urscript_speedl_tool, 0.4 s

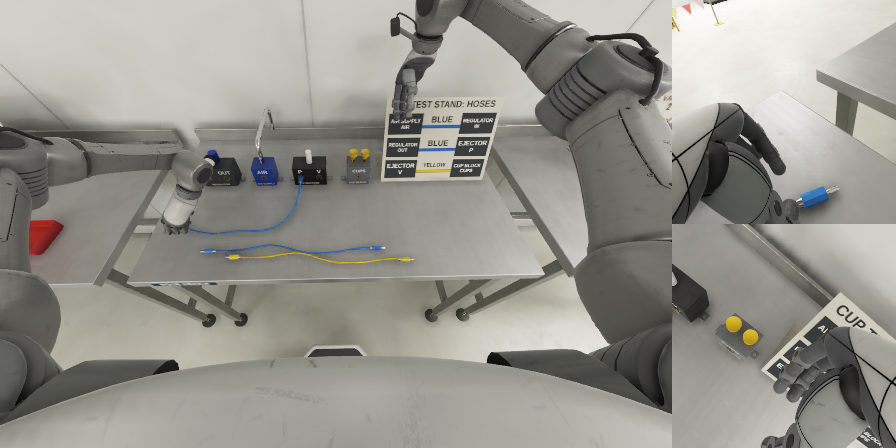R 188 341 600, 3 86 -51, -6 51 86, 43, tips 14 21 134, 25 80 135, 7 80 135, -11 81 131. L -518 623 427, -34 92 21, 33 -9 94, 15, tips 16 -29 122, 18 -72 124, 7 -47 80, -11 -43 71. Base. Camera 1507, 0 83 56, 100 0 0

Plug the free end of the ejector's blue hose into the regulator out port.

speedl(in_tool([0.001, 0.001, 0.000, 0.00, 0.00, 0.00]), a=5) # right
rq_move(150) # right
set_thumb([0.000, 0.000, 0.000]) # right
set_index([0.000, 0.000, 0.000]) # right
set_middle([0.000, 0.000, 0.000]) # right
set_ring([0.000, 0.000, 0.000]) # right
speedl(in_tool([0.013, 0.001, 0.095, 0.00, 0.00, 0.00]), a=5) # left
rq_move(219) # left
set_thumb([0.000, 0.000, 0.000]) # left
set_index([0.000, 0.000, 0.000]) # left
set_middle([0.000, 0.000, 0.000]) # left
set_ring([0.000, 0.000, 0.000]) # left
set_base([0.000, 0.000, 0.000])
